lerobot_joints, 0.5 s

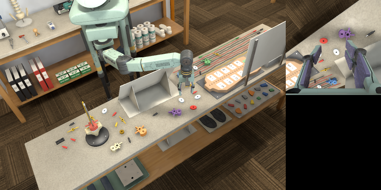R joints -21 107 -88 57 -77 101 83, 632 497 970, 0 0 -100, -6 -100 0, 57. Torso joints 617. Base. Camera 1684 316 2039, -70 -5 -71, 4 99 -11
{"j1.pos": -21.3, "j2.pos": 107.0, "j3.pos": -88.3, "j4.pos": 56.8, "j5.pos": -76.5, "j6.pos": 100.5, "j7.pos": 83.2, "grip.pos": 48, "t1.pos": 616.7, "forward.pos": 0.0, "left.pos": 0.0, "turn_left.pos": 0.0}

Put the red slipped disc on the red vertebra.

{"j1.pos": -21.0, "j2.pos": 107.0, "j3.pos": -88.3, "j4.pos": 57.0, "j5.pos": -76.5, "j6.pos": 100.5, "j7.pos": 83.2, "grip.pos": 48, "t1.pos": 616.7, "forward.pos": -30.9, "left.pos": 54.5, "turn_left.pos": 0.0}
